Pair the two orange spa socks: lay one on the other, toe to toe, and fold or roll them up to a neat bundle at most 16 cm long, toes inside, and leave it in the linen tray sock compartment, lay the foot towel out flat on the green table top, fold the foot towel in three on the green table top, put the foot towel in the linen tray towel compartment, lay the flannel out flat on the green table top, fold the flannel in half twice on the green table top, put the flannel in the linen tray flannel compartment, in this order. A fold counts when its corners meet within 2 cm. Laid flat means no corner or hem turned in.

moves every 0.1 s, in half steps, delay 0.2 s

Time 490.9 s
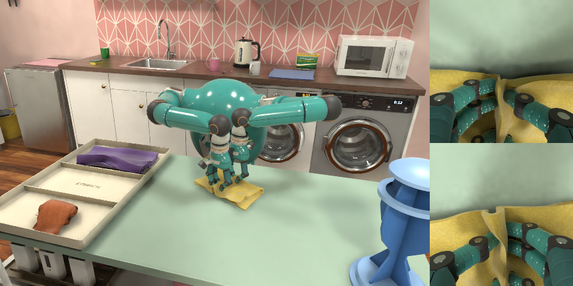C524 R505645483502600505434497575004t500490642i512511644m488511645e449592528 L520645496494600499565503424005t500510642i512487645m488490644e597580505

R502500496483502485500t500505498i500496499m500496499
R505500494487502489500t500497501i500503501m500503501
R507500490492500494500t500486502i500513502m500513501 Lm500514494
R507502490t500491502i500507502m500507501
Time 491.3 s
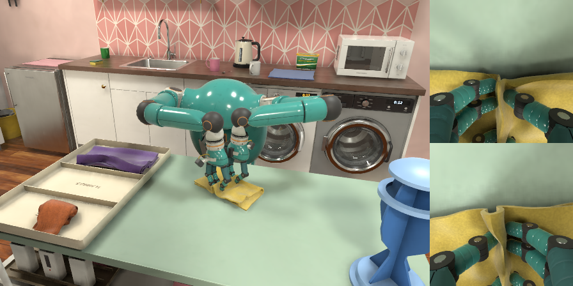C524 R506644482512599494435512575006t500489644i512512645m488512645e439593529 L520645496494600499565503424005t500510642i512487645m488490644e597580505

R506502492t500486501i500515501m500515501
R505504494502500501500i500515501m500514501
Rt500494500i500515501m500514501
Ri500512501m500511500
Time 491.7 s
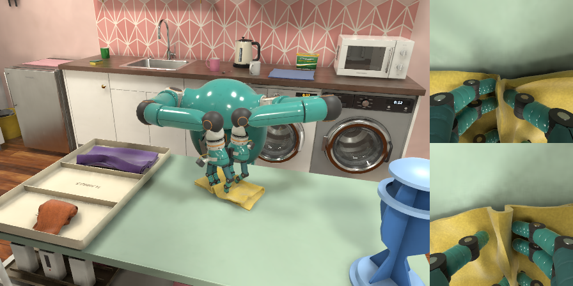C524 R507644480514599492436515575030t500475646i512522646m488523646e439593529 L520645496494600499565503424005t500510642i512487645m488490644e597580505

Ri500510501
hold
R500506500m500504501
Ri500506502m500502501
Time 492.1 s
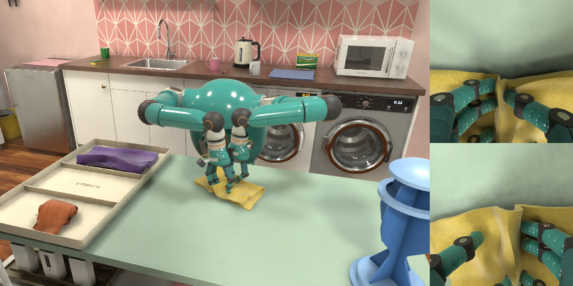C524 R508643480513599492436515575043t500471646i512530646m488532646e440593529 L520645496494600499565503424004t500510642i512487645m488490644e597580505

R498508499505500503500t500502500i500499501m500498501
R498510499513500511500i500497501m500496501
R500512500519498516500i500496501m500496501
R501514498520498519500m500496500
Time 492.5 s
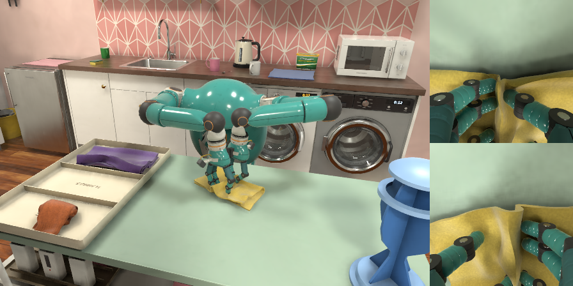C524 R508644480512599495436511576041t500472646i512529646m488531646e441593529 L520645496494600499565503424004t500510642i512487645m488490644e597580505

R501512498517498515500t500509498i500495499m500494499
Rt500518495i500489497m500489497
R498510499503500504500t500523491i500484495m500484495
R496508503t500516494i500487497m500487497
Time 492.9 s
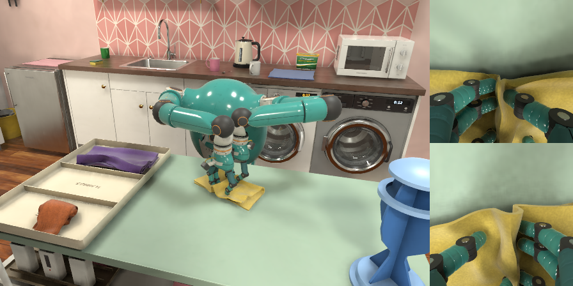C524 R508644480500600508434494575031t500477644i512525646m488525646e454592528 L520645496494600499565503424004t500510642i512487645m488490644e597580505

R496506503502500501500t500510497i500490498
R496504503502500501500t500503501i500495500m500495500
R496504503
R496504503t500503500i500497500
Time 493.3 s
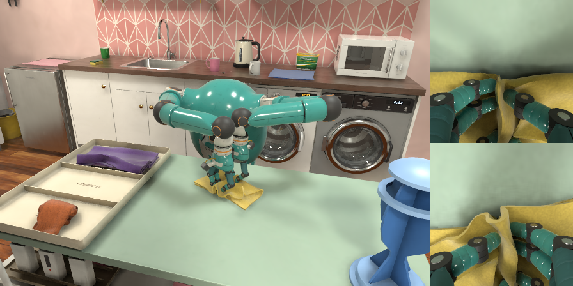C524 R507645481499600509435493575008t500491640i512515644m488516644e455593528 L520645496494600499565503424004t500510642i512487645m488490644e597580505

R496506505502500501500t500508498i500493499m500493498 Li500517493
R495506506504500502500m500493498
R495506506t500514494i500488496m500488496
R495506506500498500500t500515493i500487495m500486495
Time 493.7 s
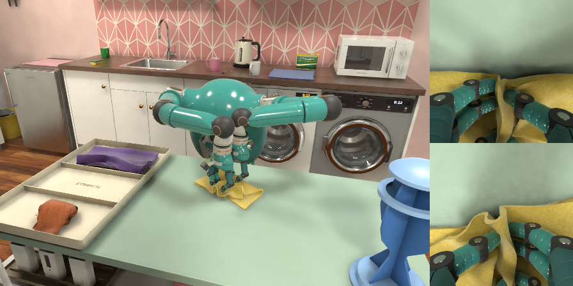C524 R507645481499600509435492575007t500491642i512514645m488515645e454592528 L520645496494600499565503424004t500510642i512487645m488490644e597580505

R495506506t500518491i500484494m500484494
R496506505500500500500t500518490i500484493
R496506503t500519490i500484493
R496506503m500484493
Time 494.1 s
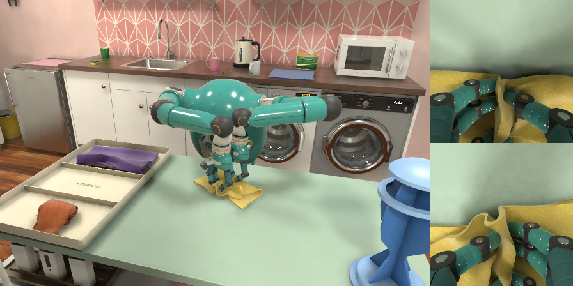C524 R506645482499600509434492575004t500492642i512513645m488513645e452592528 L520645496494600499565503424004t500510642i512487645m488490644e597580505

hold
hold
Ri500483493
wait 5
Ri500484493
R497506501500500500500t500516492i500486494m500487495
R498506499t500512495i500489496m500490497
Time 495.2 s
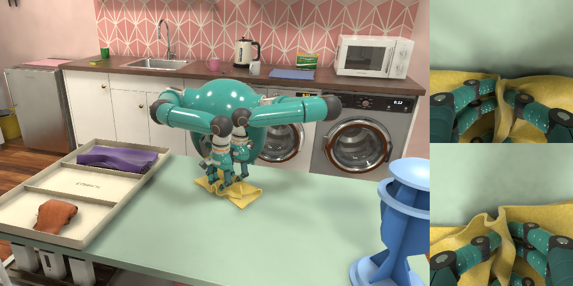C524 R505645483499600509434492575004t500492642i512513645m488513645e452592528 L520645496494600499565503424004t500510642i512487645m488490644e597580505

R502506496t500510496i500491497m500491497
R503508495502500501500t500506498i500493498m500494498
R503508495t500496501i500500499m500501500
R505508494t500489503i500504501m500505501 Lm500514494
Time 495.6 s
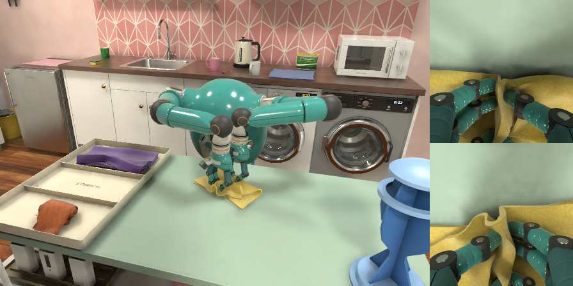C524 R506645482499600509434493575005t500492643i512514646m488513646e452592528 L520645496494600499565503424004t500510642i512487645m488490644e597580505

R505508494t500488503i500504501
R505508494t500485503i500507501m500507501
R505508494498500499500t500486502
R505510494t500483502i500509500m500509500
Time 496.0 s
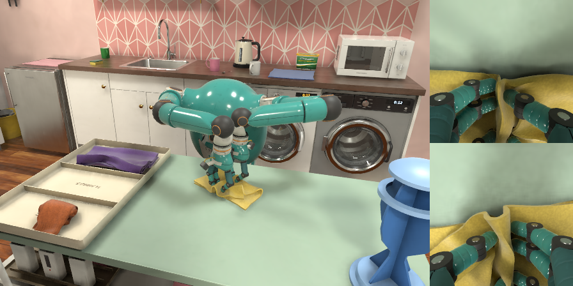C524 R506644481499600510434492575015t500486644i512518646m488518646e454592528 L520645496494600499565503424004t500510642i512487645m488490644e597580505

R504510495t500484502
R504510495498500499500t500483502i500509500m500509500
R503508495497500496500t500484502i500508500m500507500
R500506496495500493500 Lt500481491
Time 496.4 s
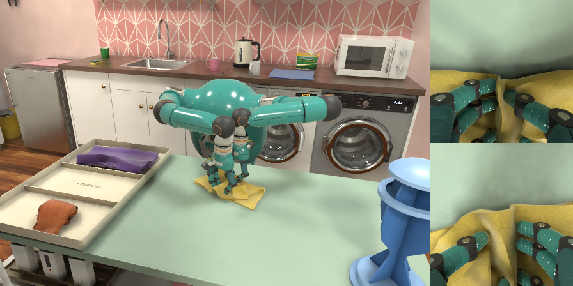C524 R507644480499600508434493575033t500475644i512525646m488526646e455592528 L520645496494600498565503424004t500510642i512487645m488490644e597580505

R498504499487502489500t500500501i500499500m500498500
R497502501479502483500t500513498i500491499m500490499
R496500503478502481500t500524494i500483497m500483497 Lt500481490m500515493
R497500501486502487500t500526490i500480495m500480494 Li500518492
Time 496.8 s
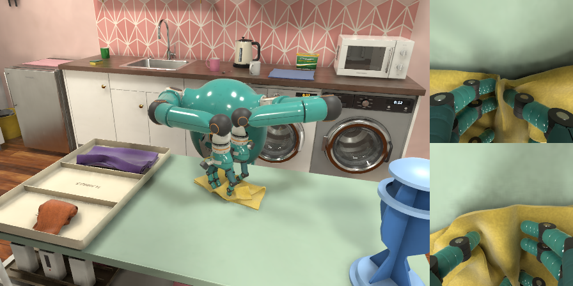C524 R508644480506600501434503575045t500468646i512530646m488529646e450592528 L520645496494600499565503424004t500510643i512487645m488490645e597580505

Rt500515495i500487497m500487497
Rt500503501i500495500m500495500
Rt500497504i500499502m500500502
R500500500t500496503i500500501
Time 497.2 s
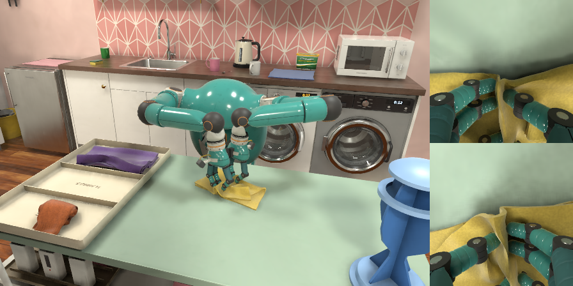C524 R508644480513599493436514575006t500491640i512513643m488513643e440593529 L520645496494600499565503424004t500510643i512487645m488490645e597580505

Rt500497502i500500501m500500501
hold
Rt500498501i500501501m500501501 L502504501i500518493
R499498502502500501500t500495501i500505501m500504501 L502496501t500489495i500511496m500508497
R496494503505498504500t500494501m500505501 L502488501t500501500i500502499m500499500
R496490505509498509500t500485502i500515502m500515501 L500486500t500517503i500487501m500484502
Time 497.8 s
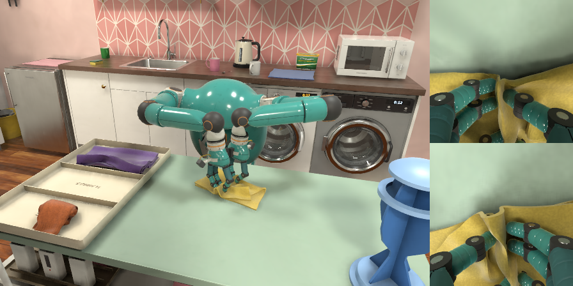C524 R507644480513599493436514575011t500486644i512514645m488514645e440593529 L520645496494600499565503424004t500510643i512487645m488490645e597580505

R495490506511500510500t500494501i500507501m500506500 L498488499t500510503i500494501m500491502
R495490506511500510500t500489501i500511501m500511501 L500490500t500516502i500487501m500485501
R495488506510500507500t500485500i500516500m500515500 L499488502t500517500i500484500m500484500
R497482505510500507500t500485500i500515500m500515500 L500482500t500518500i500482500m500482500
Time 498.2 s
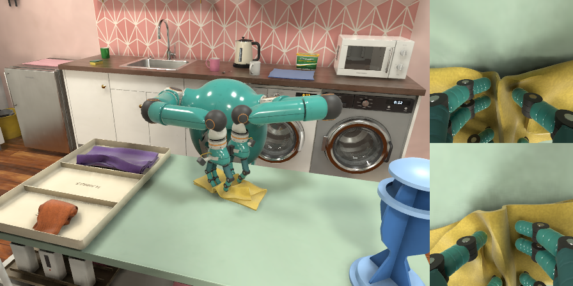C524 R506642481508600499435506576032t500475645i512524647m488524646e443591529 L520642496494600499565503424025t500522646i512479646m488479647e597579505

R497478505508498506500 L501476498i500487500m500487500
R499470502m500505500 L501468498498500499500
R500464500 L500464500
R500462500 L499462502
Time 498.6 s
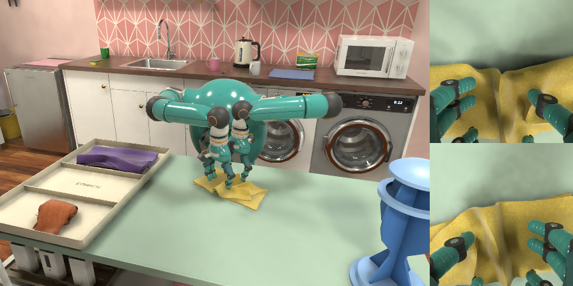C524 R505638483503600506434498575062t500460645i512539647m488539646e448589529 L520638496494600499565503424062t500540646i512461647m488461647e598578506

R500464500 L500464500
R500472500 L500472500
R501482498 L500482500
R501490498 L500490500
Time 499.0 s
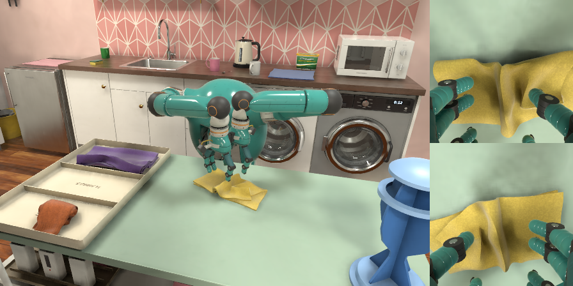C524 R505630483503600506434498575064t500459645i512540647m488540647e450585529 L520630496495600498565502424064t500541646i512460647m488460647e597575507

R500496500
hold
hold
R499500502499504502500 L503500499500502500500
R499500502499510502500t500505500i500496500m500496500 L504500500500506500500t500495499i500504499m500504499
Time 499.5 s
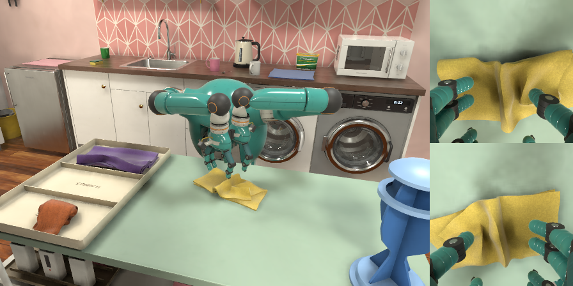C524 R505628482503600506434498575064t500459645i512540647m488540647e450583530 L520628496495600498565502424064t500541646i512460647m488460647e597574507

R498500504500514500500t500503500i500497500m500497500 L508500502501510498500t500497500i500503500m500503500
R499500506502516501500t500505500i500495500m500495500 L510498503501514498500t500495500i500505500m500505500
R498498508502520501500t500505500i500495500m500495500 L513498502500518500500t500495500i500505500m500505500
R499498511500524500500t500505500i500495500m500495500 L517498502500520500500t500495500i500505500m500505500
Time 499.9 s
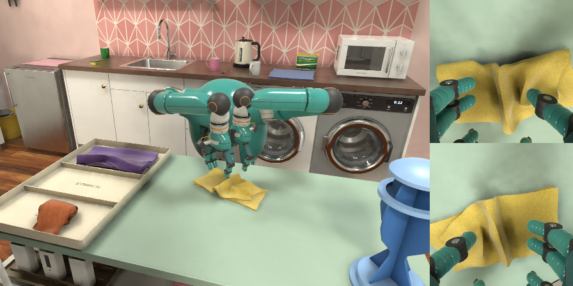C524 R505628483503600505440497580058t500462645i512537647m488538647e450583530 L521628496495600499561502420058t500538645i512463646m488463646e598574507

R497498512499528502500t500505500i500495500m500495500 L520498501501522498500t500495500i500505500m500505500
R497498516499532502500t500505500i500495500m500495500 L521498499501526498500t500495500i500505500m500505500e515498510
R497498519500534500500t500505500i500495500m500495500e483488503 L521500497500528500500t500495500i500505500m500505500
R497500519502534501500t500502500i500498500m500498500 L521498497500528500500t500496500i500505500m500505500
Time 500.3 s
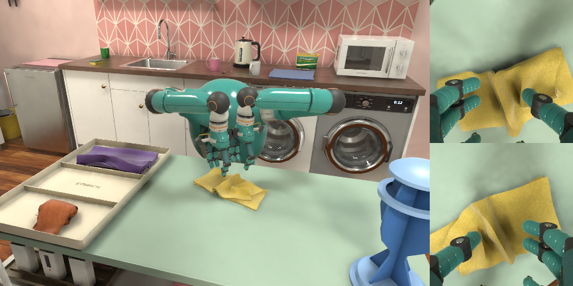C524 R505627485502600505456497590047t500468646i512532647m488532647e447583530 L525627496496600500547502412047t500532646i512468647m488468646e601575508

R497500519501534503500t500509498i500493499m500493499 L522498495501530498500t500494498i500504499m500504499
R498500521500534500500t500502500i500498500m500497500 L521500493499530497500t500499500i500502500m500502500
R499500524500536500500t500506499i500495499m500495499 L520500492499530497500
R499500524502536501500t500497501i500501500m500501500 L517500493501530498500
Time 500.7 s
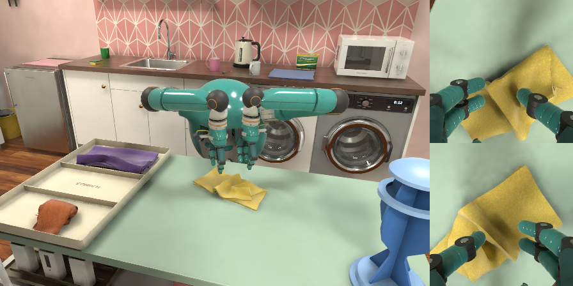C524 R504627490503600504481497598034t500475645i512526646m488526646e444581531 L530627495496600501527502404035t500526645i512474646m488474646e604576510

R500500522501534503500m500501500 L518500491501528498500
R500502522501536503500 L518502491500528500500
R503502526502536501500 L516502490500528500500
R504502529500534500500 L514502489501530498500
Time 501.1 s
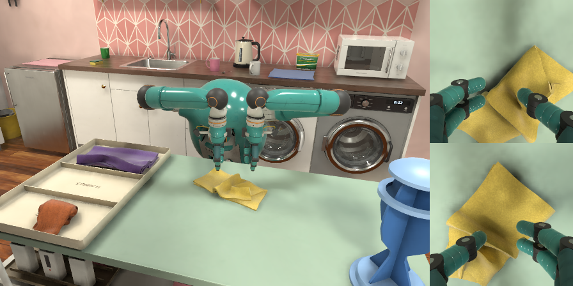C524 R504627495503600503508497600035t500473646i512526646m488526646e440579532 L534627493497600501505502400036t500527645i512474646m488474646e607577511

R504502529499534502500 L513502486499530497500
R507504528501536503500 L511502486499530497500
R508504529502536501500 L509504487500528500500e502498501
R508502529502536501500 L507506486500528500500
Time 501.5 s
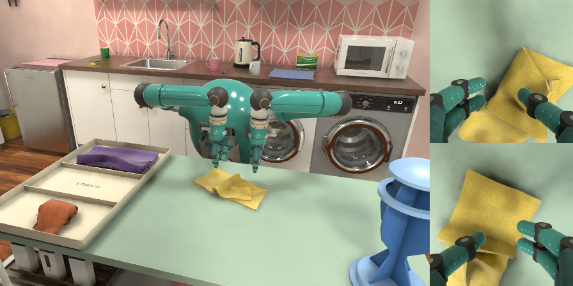C524 R505628501502600502534497594036t500473646i512526646m488526646e437577533 L537627491499600502483502402036t500527646i512474646m488474646e608578512

R509504527500534500500 L505506485499528497500
R512506526499532502500 L504506487499528497500
R511504523501530503500 L503504488500524500500
R512504521502526501500 L503504488500522500500
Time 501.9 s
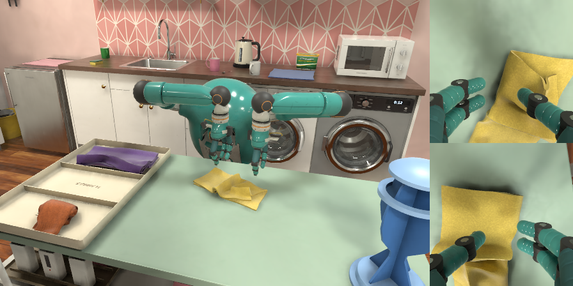C524 R507629507502600502557497582036t500473646i512526646m488526646e436575534 L539629488500600502462502408036t500527646i512474646m488474646e608578512

R511504519500520500500 L501506489500518500500
R508504515500518500500 L500506491501514498500
R507504512500514500500 L498502495501512498500
R506502510500510500500 L499502497500508500500
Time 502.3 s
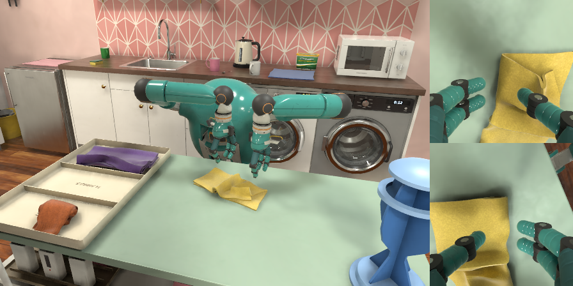C524 R509630511502600502571498570036t500473646i512526646m488526646e437573534 L539630485501600502448502415036t500527646i512474646m488474646e608580511

L499500497
hold
hold
hold
